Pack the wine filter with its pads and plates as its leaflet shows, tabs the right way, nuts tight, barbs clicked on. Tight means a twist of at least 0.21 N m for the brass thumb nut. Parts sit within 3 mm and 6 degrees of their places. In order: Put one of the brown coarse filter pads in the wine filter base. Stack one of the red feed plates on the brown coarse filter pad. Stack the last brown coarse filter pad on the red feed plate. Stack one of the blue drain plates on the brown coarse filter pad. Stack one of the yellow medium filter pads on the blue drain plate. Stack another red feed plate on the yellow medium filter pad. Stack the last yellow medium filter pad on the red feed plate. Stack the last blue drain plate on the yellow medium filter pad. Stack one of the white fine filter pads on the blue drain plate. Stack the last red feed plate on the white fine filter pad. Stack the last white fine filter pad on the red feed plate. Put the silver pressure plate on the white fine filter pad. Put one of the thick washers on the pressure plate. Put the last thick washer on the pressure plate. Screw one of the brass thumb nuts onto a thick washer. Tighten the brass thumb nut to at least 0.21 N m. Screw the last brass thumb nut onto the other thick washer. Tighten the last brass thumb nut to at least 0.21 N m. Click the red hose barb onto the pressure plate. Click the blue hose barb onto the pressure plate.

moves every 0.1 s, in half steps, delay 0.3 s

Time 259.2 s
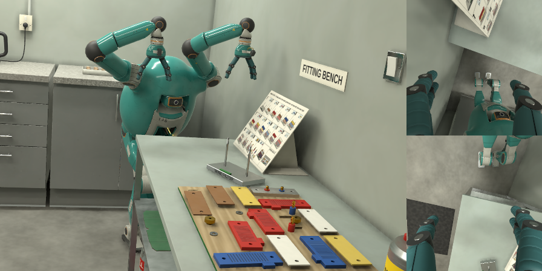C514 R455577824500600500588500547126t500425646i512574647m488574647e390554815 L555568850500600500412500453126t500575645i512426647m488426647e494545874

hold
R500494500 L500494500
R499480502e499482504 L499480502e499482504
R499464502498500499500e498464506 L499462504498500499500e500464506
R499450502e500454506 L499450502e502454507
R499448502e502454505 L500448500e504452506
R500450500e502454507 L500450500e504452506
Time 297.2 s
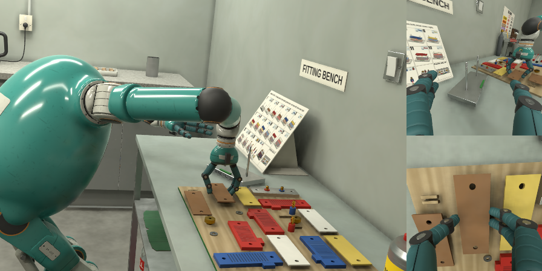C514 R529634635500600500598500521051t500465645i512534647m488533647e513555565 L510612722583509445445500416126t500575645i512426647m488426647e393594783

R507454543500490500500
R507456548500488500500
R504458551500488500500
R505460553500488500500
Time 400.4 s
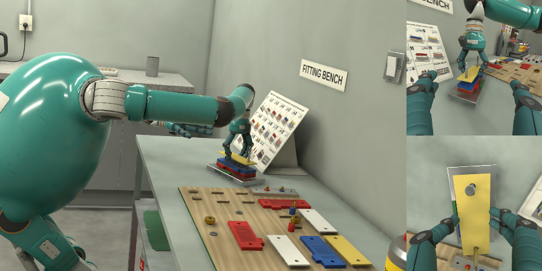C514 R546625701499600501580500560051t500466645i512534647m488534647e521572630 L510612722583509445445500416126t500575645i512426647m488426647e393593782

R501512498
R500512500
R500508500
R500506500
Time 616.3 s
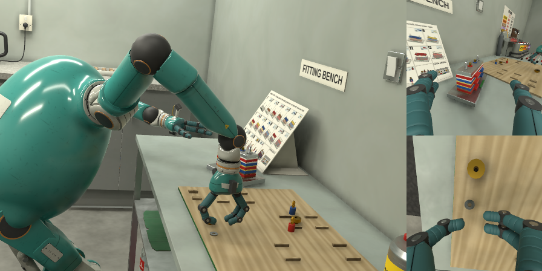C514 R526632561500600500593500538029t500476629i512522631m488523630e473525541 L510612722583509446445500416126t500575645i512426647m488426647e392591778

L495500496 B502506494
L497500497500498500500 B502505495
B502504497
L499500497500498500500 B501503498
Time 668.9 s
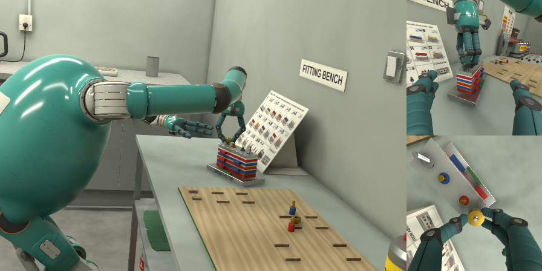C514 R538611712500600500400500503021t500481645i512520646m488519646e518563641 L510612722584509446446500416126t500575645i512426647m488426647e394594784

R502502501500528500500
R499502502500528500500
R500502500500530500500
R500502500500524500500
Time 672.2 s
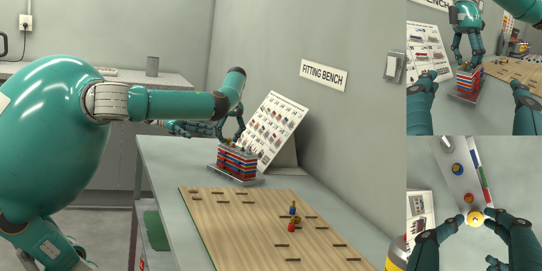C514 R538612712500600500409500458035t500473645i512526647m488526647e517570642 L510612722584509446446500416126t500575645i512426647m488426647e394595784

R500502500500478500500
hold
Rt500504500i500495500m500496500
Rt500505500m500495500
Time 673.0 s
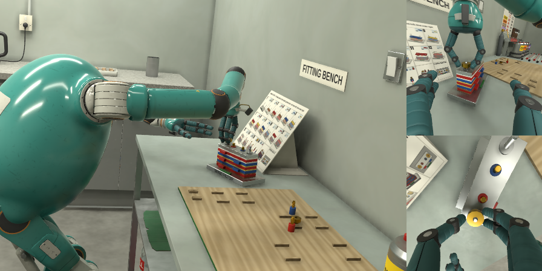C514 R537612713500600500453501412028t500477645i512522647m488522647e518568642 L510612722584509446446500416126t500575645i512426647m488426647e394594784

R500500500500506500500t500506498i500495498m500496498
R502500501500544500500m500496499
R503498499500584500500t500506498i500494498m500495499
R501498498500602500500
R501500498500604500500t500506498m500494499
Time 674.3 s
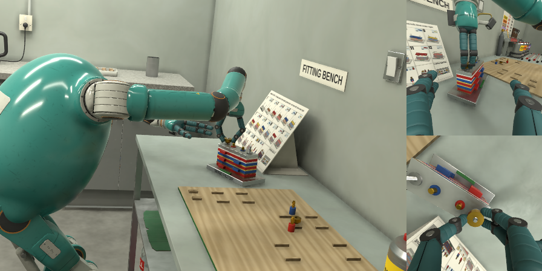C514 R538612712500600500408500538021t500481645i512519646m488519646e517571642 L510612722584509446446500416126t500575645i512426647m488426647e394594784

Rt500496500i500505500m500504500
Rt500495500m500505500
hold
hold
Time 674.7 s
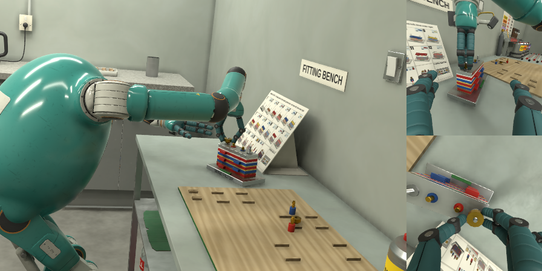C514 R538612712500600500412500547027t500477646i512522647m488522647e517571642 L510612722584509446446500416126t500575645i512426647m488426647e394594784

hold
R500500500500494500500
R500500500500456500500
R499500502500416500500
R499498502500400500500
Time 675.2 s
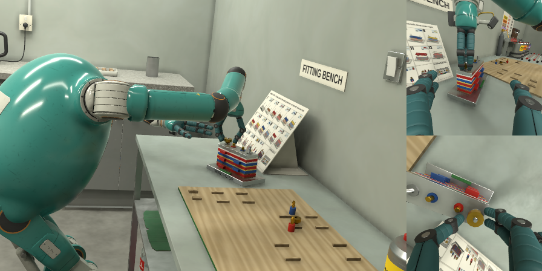C514 R538612712500600501412500547035t500473645i512525647m488526647e517571642 L510612722584509446446500416126t500575645i512426647m488426647e394594784

R499498502500396500500
R499500502500394500500
R499502502500394500500e503490499
R499502502501394498500
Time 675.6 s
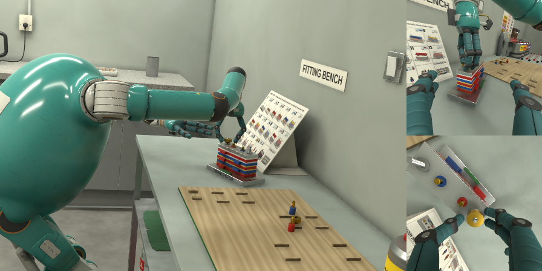C514 R538612712500600500400500498035t500473645i512526647m488526647e517570642 L510612722584509446446500416126t500575645i512426647m488426647e394594784

R499500502501402498500
R499496502500438500500
R500500500500478500500
hold
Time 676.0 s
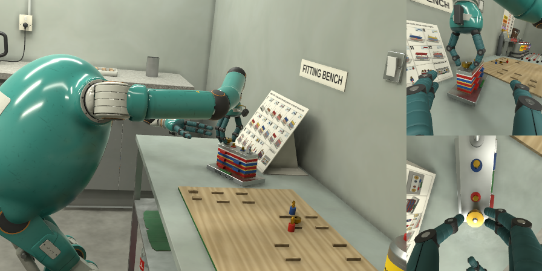C514 R538612712500600500431500428035t500473645i512526647m488526647e518569642 L510612722584509446446500416126t500575645i512426647m488426647e394595784

R501500498500500500500t500504500i500496500m500495500
R500500500t500505500i500495500
R500500500t500505500i500495500m500495500
Rt500505500i500495500m500495500
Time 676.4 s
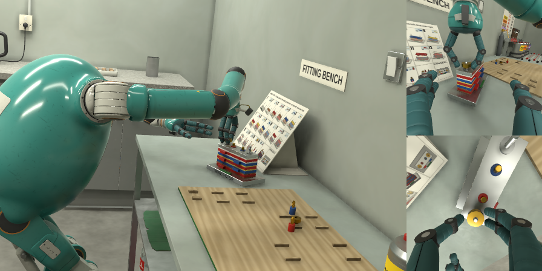C514 R537612713500600501453501412035t500473645i512526647m488526647e518569642 L510612722584509446446500416126t500575645i512426647m488426647e394594784

Rt500502499i500498499m500498499
Rt500504499i500496499m500496499
R500500500500508500500t500506498i500495498m500496498
R500500500500544500500
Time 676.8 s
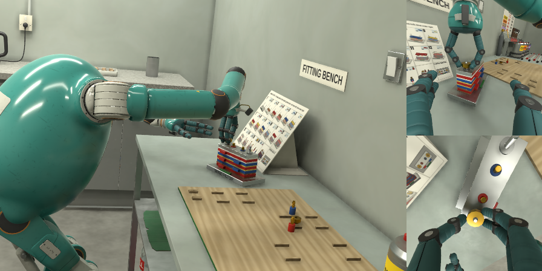C514 R537612712500600500453500412024t500479646i512521647m488520647e518569642 L510612722584509446446500416126t500575645i512426647m488426647e394594784

R501500498500582500500t500506498i500494499m500495499
R501500498500602500500m500495499
R501500498500606500500t500507498e500500500
R501500498499606502500i500494498m500494498
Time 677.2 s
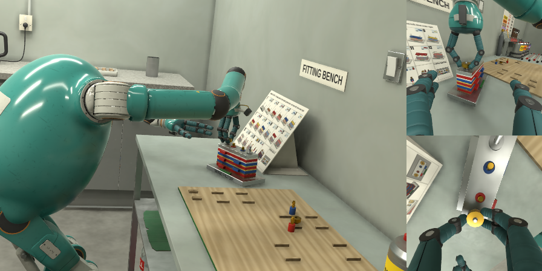C514 R538612712500600500435500424022t500480645i512520646m488519646e518569642 L510612722584509446446500416126t500575645i512426647m488426647e394594784

R501500498500606500500t500508497
R501500498500606500500t500509497i500493498
R501500498500598500500m500494498
R500500500500562500500t500509497m500493498
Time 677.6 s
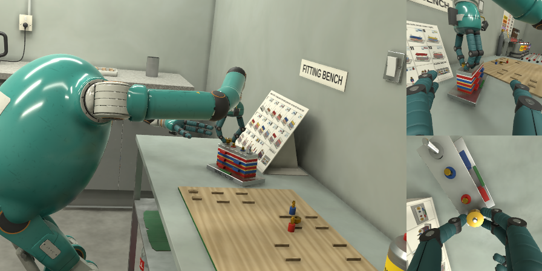C514 R538612712500600500400500492021t500480645i512519647m488519646e517570642 L510612722584509446446500416126t500575645i512426647m488426647e394594784

hold
hold
hold
Rt500505499i500496499m500497499
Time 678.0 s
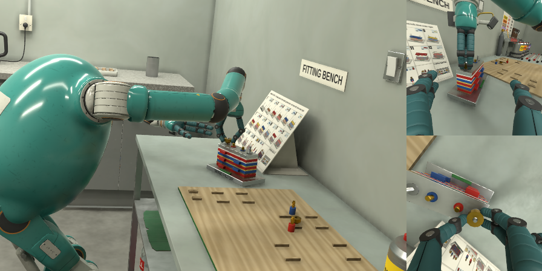C514 R538612712500600500411500546021t500480645i512519647m488519646e517571642 L510612722584509446446500416126t500575645i512426647m488426647e394594784

Rt500501500i500499500m500500501
Rt500499500i500502500m500502500
Rt500497500i500503500m500503500
Rt500496500i500504500m500504500
Rt500495500i500505500m500505500
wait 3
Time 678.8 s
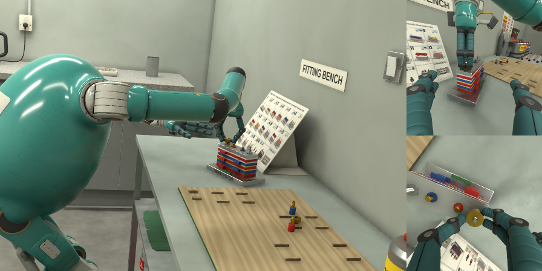C514 R538612712500600500412500547029t500476646i512523647m488522647e517571642 L510612722584509446446500416126t500575645i512426647m488426647e394594784

Rm500501500
R500500500500478500500
R500500500500436500500
R500498500500406500500
R501498503500396500500e503486499
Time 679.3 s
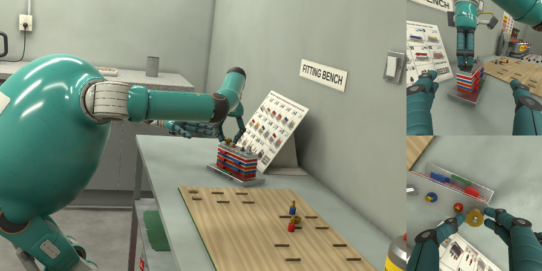C514 R538612712500600500411500545035t500473646i512526647m488525647e517571642 L510612722584509446446500416126t500575645i512426647m488426647e394594784

R501500503500394500500
R500500500500394500500
R499498502500394500500
R499500502500394500500
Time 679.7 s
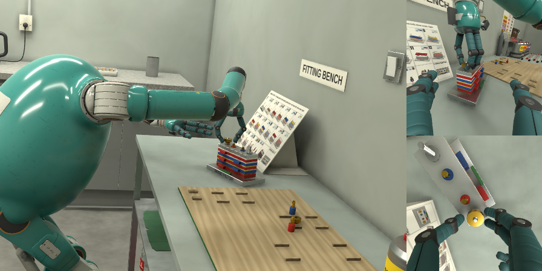C514 R538612712500600500402500479035t500473646i512526647m488526647e517570642 L510612722584509446446500416126t500575645i512426647m488426647e394595784

R497502501500418500500
R500500500500460500500
R500500500
R500500500
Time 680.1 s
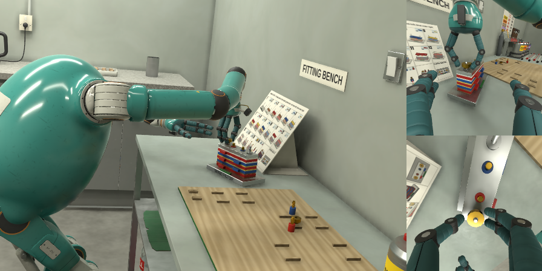C514 R538612713500600500438500421035t500473646i512526647m488526647e518569642 L510612722584509446446500416126t500575645i512426647m488426647e394595784

Rt500505500i500494500m500495500
hold
Rt500505500i500494500m500495500
Rt500505500i500495500m500495500
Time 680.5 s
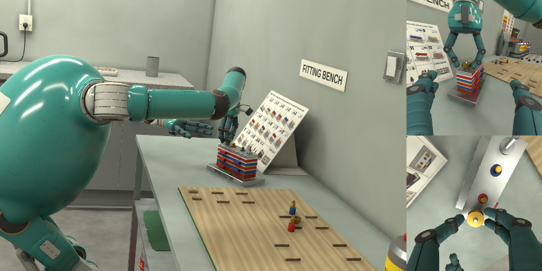C514 R538612713500600500453500412035t500473646i512526647m488526647e518569642 L510612722584509446446500416126t500575645i512426647m488426647e394595784

Rt500502499i500498499m500498499
Rt500504498i500496498m500497499
Rt500507497i500494497m500495498
hold
R500498500500524500500t500507498i500493498m500494498
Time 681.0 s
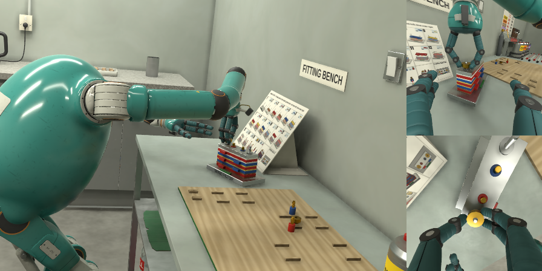C514 R538612712500600500453500412023t500480645i512520647m488520646e518569642 L510612722584509446446500416126t500575645i512426647m488426647e394595784

R500498500500566500500t500507498
R501498498500594500500e501498498
R501498498500604500500
R500498500500606500500t500508497m500494498
R500498500500606500500i500493498
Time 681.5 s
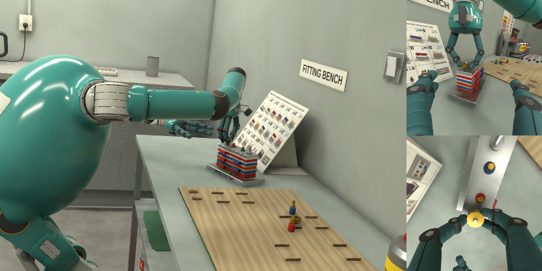C514 R538612712500600500435500424022t500481645i512519646m488520646e518570642 L510612722584509446446500416126t500575645i512426647m488426647e394595784

R498498499500606500500
R498498499500606500500
R498498499500582500500t500504499i500496499m500497499
R498498499500540500500t500501500i500501500m500501500
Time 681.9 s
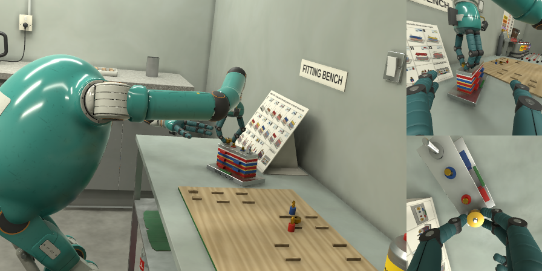C514 R538612712500600500400500492021t500481645i512519646m488519646e518570642 L510612722584509446446500416126t500575645i512426647m488426647e394595784

Rt500499500i500502500m500502500
Rt500498500i500503500m500503500
Rt500497499i500504500m500504500
R500500500t500497499i500504500
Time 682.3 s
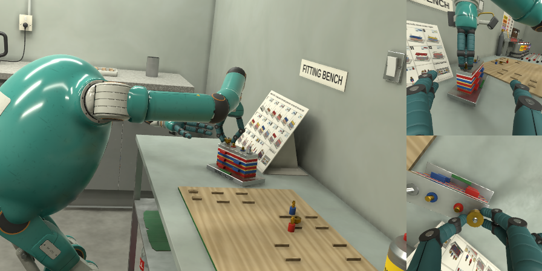C514 R538612712500600500412500547023t500480645i512519646m488520646e517572642 L510612722584509446446500416126t500575645i512426647m488426647e394595784

hold
Rt500498500i500502500
R500500500500478500500t500498501m500501500e501492498
R502500501500436500500i500501500
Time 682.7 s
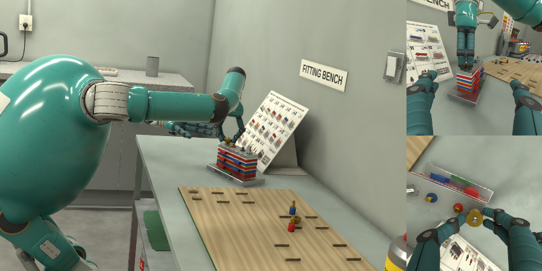C514 R538612712500600500412500547031t500476645i512524646m488524646e517572642 L510612722584509446446500416126t500575645i512426647m488426647e394595784

R501500503500406500500m500501501
R501502503500396500500
R499500502500394500500
R499500502500394500500
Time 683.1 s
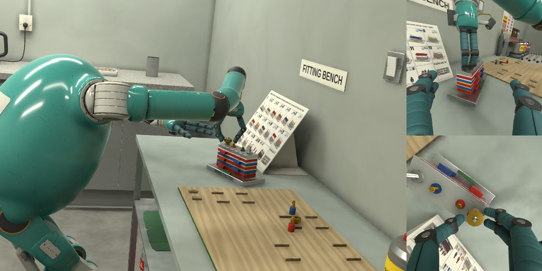C514 R538612712500600500402500518034t500474645i512525646m488525646e517570642 L510612722584509446446500416126t500575645i512426647m488426647e394594784

R499500502500394500500
R497498501500394500500e501490496
R498498499500418500500
R500500500501460498500
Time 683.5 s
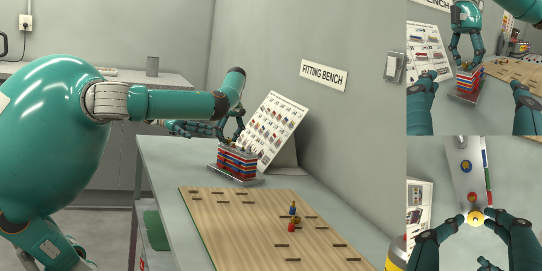C514 R538612713500600500418500443035t500474645i512525646m488525647e517570642 L510612722584509446446500416126t500575645i512426647m488426647e394594784

R500500500
hold
Rt500505500i500495500m500494500
hold
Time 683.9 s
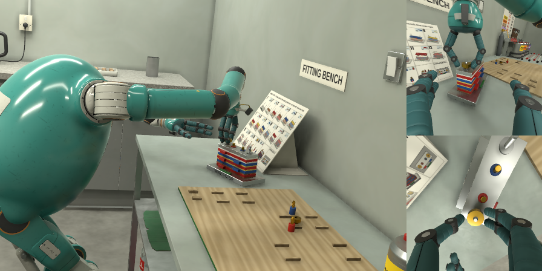C514 R537612713500600500453501412035t500474645i512525646m488525647e518568642 L510612722584509446446500416126t500575645i512426647m488426647e394595784

Rt500505500i500495500m500494500
Rt500505500i500495500m500496500
Rt500502499i500499499m500498499
Rt500504498i500496499m500495498
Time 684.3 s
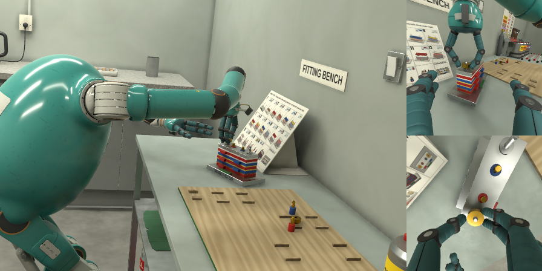C514 R537612713500600500453501412026t500478645i512522647m488521647e518568642 L510612722584509446446500416126t500575645i512426647m488426647e394594784

Rt500508497i500494498m500493497
hold
R500500500500524500500t500508498i500493498m500492498
R502500501500566500500
R503500499500594500500t500508497
R501500498502604501500
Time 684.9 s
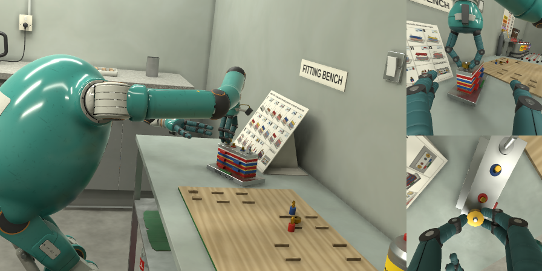C514 R537612713500600500453501412022t500481645i512520646m488519646e518568642 L510612722584509446446500416126t500575645i512426647m488426647e394595784

R501500498502606501500e501502498
R501500496499606502500
R500500496499606502500
R499500497500606500500
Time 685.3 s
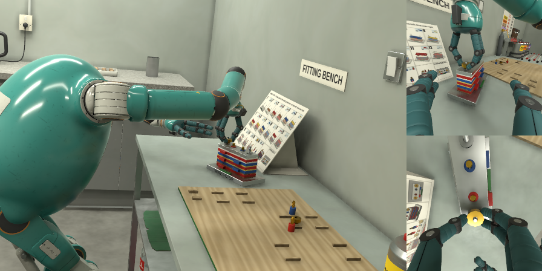C514 R538612712501600501411501454021t500480645i512520646m488518647e518570642 L510612722584509446446500416126t500575645i512426647m488426647e394595784

R499500497500582500500t500504499i500497499m500496499
R499500497500540500500t500501500i500501500m500500501
Rt500499500i500502500m500502500
R498500499t500497500i500503500m500503500
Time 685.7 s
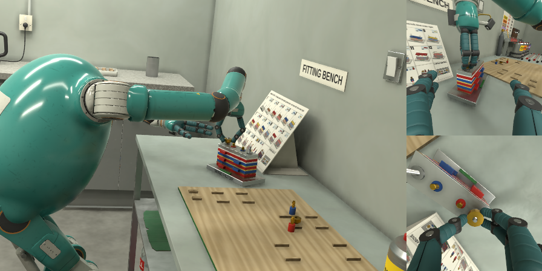C514 R538612712500600501405500531021t500480645i512519646m488518647e517571642 L510612722584509446446500416126t500575645i512426647m488426647e394594784

Rt500496500i500504500m500503499
Rt500495500i500504500m500505499
hold
Rm500503500
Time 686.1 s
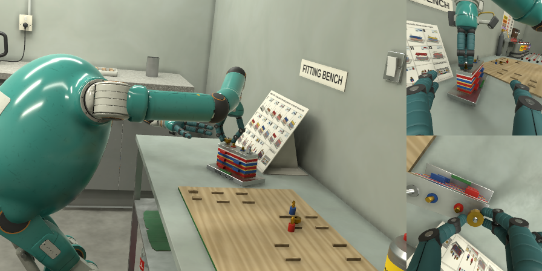C514 R538612712500600501412500547026t500478645i512521646m488521647e517571642 L510612722584509446446500416126t500575645i512426647m488426647e394594784

R500500500500476500500i500501500
R501500503500436500500
R501500503500406500500
R501500503500396500500e503488499
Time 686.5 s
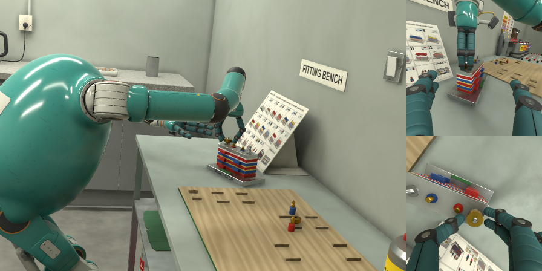C514 R538612712500600501412500547034t500474645i512525646m488525646e517571642 L510612722584509446446500416126t500575645i512426647m488426647e394594784

R501500503500394500500
R500498500500394500500
R499498502501394498500
R499500502501396498500
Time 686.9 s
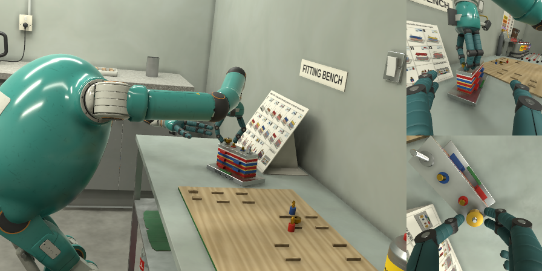C514 R538612712500600501401500489035t500473645i512525646m488526647e518570642 L510612722584509446446500416126t500575645i512426647m488426647e394594784

R499500502500418500500
R500500500500460500500
hold
hold
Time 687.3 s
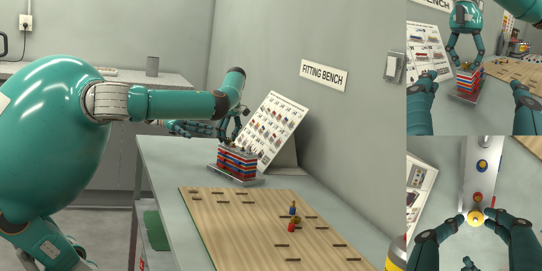C514 R538612713500600501438501422035t500473645i512526646m488526647e518569642 L510612722584509446446500416126t500575645i512426647m488426647e394595784

R500500500500500500500t500504500i500495500m500495500
hold
Rt500504500m500495500
Rt500504500i500496500m500495500
Rt500504500i500496500
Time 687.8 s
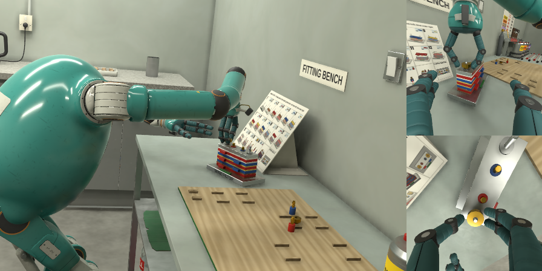C514 R538612713500600501453501412033t500474645i512525646m488525647e518569642 L510612722584509446446500416126t500575645i512426647m488426647e394595784

Rt500501499i500499499m500498499
Rt500504498i500496498m500496498
Rt500508497i500494498m500494498
R500500500500524500500
R500500500500566500500i500493498m500493498e500496500
R501498498500594500500t500507498
